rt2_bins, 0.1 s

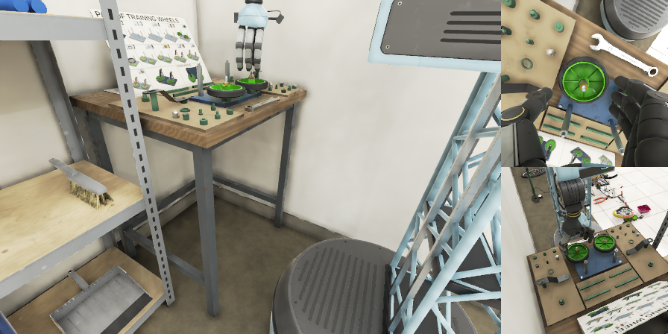R 593 -250 922, 0 0 -100, -32 95 0, 107, tips 0 -71 176, 30 61 178, 0 60 178, -30 61 178. Base. Camera 146 586 1012, 40 -78 -49, -88 -48 3

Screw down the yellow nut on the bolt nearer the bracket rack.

0 128 128 127 128 128 132 105 128 130 128 128 125 128 128 125 128 128 125 128 128 128 128
